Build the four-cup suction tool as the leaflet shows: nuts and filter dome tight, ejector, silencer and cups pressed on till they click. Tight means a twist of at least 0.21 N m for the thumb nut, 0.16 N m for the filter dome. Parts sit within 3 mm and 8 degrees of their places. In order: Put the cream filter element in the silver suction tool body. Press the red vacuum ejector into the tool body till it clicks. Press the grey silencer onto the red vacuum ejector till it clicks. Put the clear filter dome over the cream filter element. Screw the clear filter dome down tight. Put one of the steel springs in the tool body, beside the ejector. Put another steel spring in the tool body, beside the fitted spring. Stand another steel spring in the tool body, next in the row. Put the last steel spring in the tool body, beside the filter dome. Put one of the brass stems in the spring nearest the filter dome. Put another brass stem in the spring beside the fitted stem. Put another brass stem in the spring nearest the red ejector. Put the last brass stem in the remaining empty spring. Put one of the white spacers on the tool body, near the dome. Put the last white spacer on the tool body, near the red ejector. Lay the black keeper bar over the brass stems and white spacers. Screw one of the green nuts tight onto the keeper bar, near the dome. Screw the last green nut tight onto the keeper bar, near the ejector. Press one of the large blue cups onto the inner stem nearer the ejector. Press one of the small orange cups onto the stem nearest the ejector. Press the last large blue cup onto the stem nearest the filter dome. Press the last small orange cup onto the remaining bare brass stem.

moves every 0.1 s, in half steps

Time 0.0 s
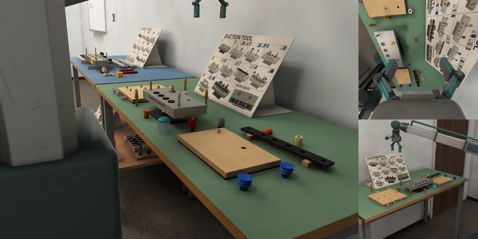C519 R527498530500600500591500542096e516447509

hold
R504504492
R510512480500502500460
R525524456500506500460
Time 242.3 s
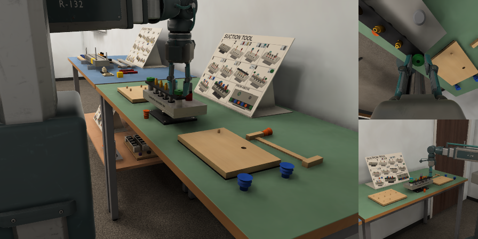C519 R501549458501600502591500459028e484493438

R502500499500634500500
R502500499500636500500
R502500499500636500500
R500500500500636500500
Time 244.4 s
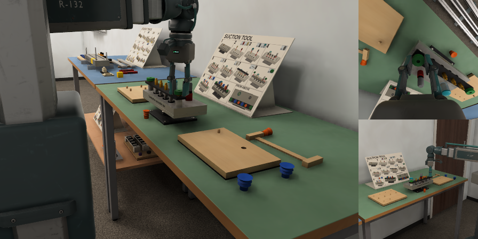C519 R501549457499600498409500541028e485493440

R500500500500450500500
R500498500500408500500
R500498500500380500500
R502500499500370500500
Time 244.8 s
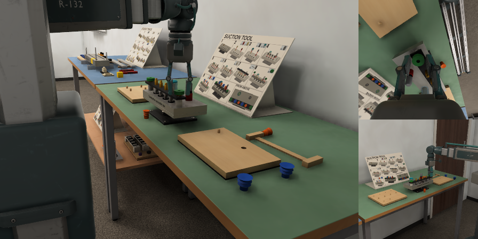C519 R501549458500600498401500489036e484493440

R502500499500368500500
R500500500500366500500
R500500500500366500500
R500500500500366500500
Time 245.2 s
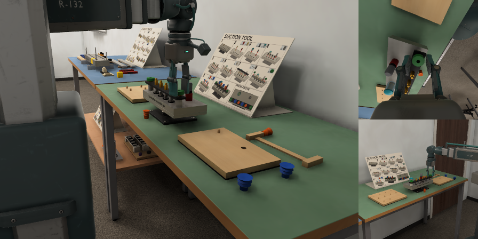C519 R501549457502600499440500420036e484493439

R500500500500366500500
R500500500500366500500
R500500500500366500500
R500500500500366500500
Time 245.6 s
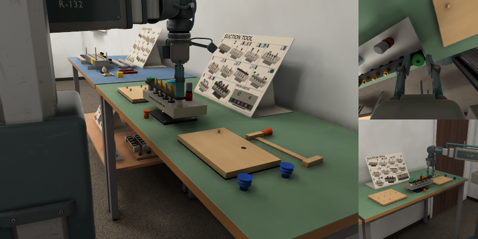C519 R501549457502600500516500401036e483493438

R500500500500366500500
R500500500500366500500
R500500500500366500500
R500500500500366500500
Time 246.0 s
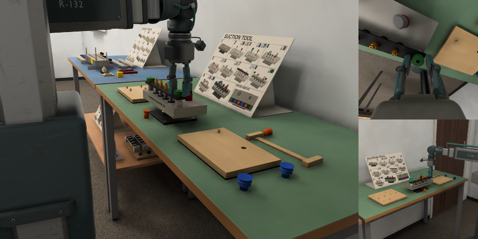C519 R501549457501600502583500444036e484493438

R500500500500366500500
R500500500500366500500
R500500500500366500500
R498500501500366500500
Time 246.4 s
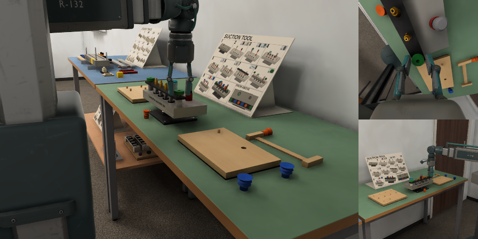C519 R501549457499600502598500522036e485493438

R498500501500366500500
R500500500502366499500
R500500500502366499500
R500500500500366500500
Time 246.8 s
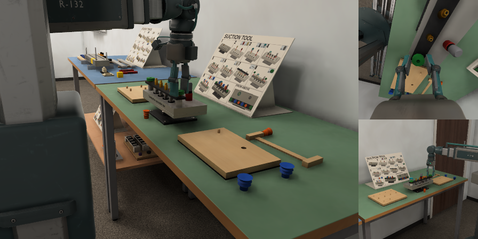C519 R501549457498600502551500586036e485493438

R500500500500366500500
R500500500500366500481
R500500500500366500500
R500500500500380500500
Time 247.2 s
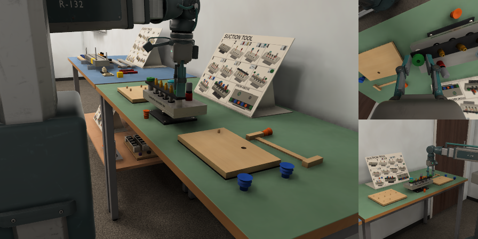C519 R501549457498600500473500596033e485493439

R500500500500456500500
R500500500500544500500
R500500500500606500500
R500500500500628500500
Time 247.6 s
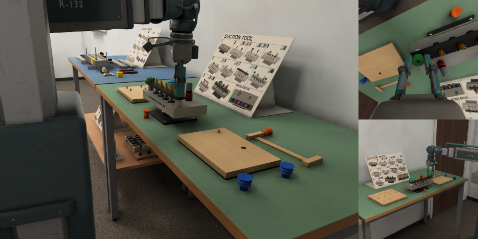C519 R501549457498600500496500600029e485493439

R500500500500634500500
R500500500500634500500
R500500500500634500500
R500500500500634500500
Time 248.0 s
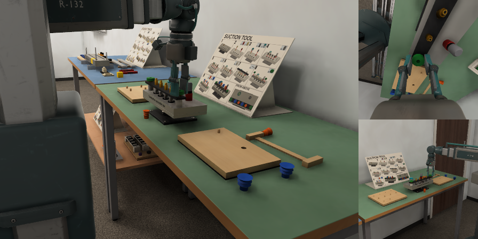C519 R501549457498600502562500579029e485493438

R500500500500634500500
R500500500500636500500
R500500500500636500500
R500500500500636500500
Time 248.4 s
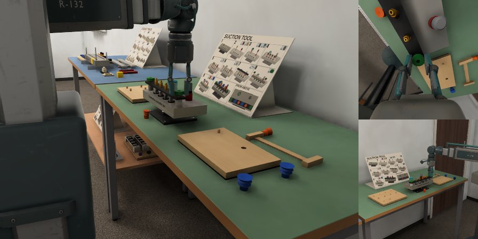C519 R501549457500600503600500498029e484493437

R500500500500634500500
R502500499500634500500
R502500499500634500500
R502500499500634500500
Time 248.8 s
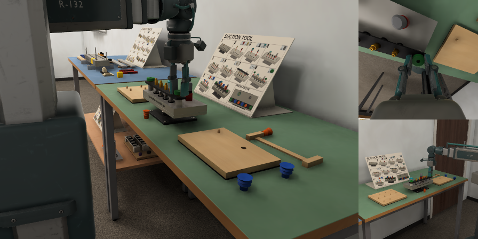C519 R501549458502600502568500426029e483493438

R502500499500636500500
R502500499500636500500
R502500499500636500500
R502500499500634500500
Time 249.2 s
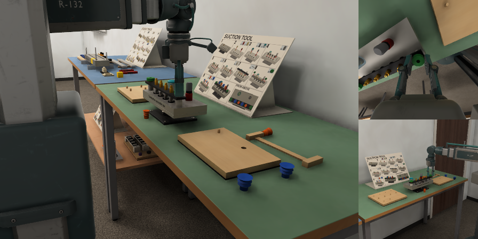C519 R501549458502600500492500400029e483493439

R502500499500634500500
R502500499500634500500
R502500499500636500500
R502500499500636500500
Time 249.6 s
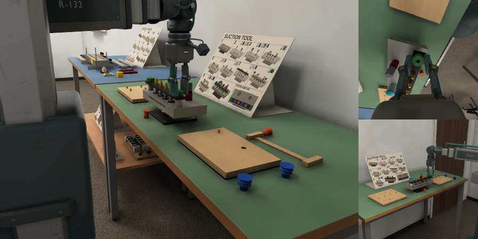C519 R501549458501600498429500430029e484493440

R500500500500636500500
R500500500500634500500
R500500500500634500500
R500500500500626500500
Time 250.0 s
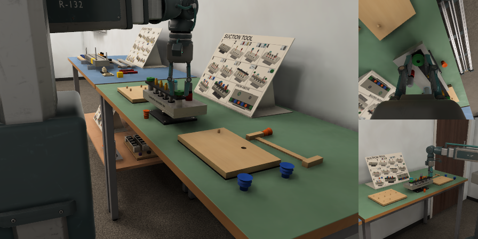C519 R501549457499600498401500514029e485493440

R500500500500590500500
hold
hold
hold
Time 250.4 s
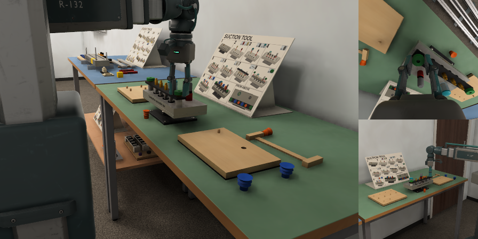C519 R501549457499600498409500542029e485493440

hold
R500500500500498500510
R500500500500488500508
R500500500500450500500
R500500500500408500500
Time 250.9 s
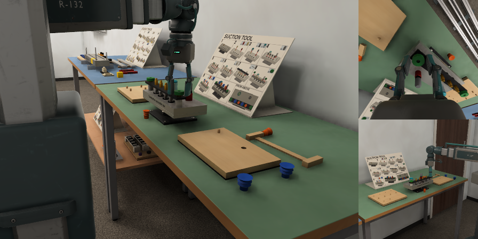C519 R501549457499600498403500526039e485493440

R500500500500380500500
R502500499500370500500
R502500499500366500500
R500500500500366500500
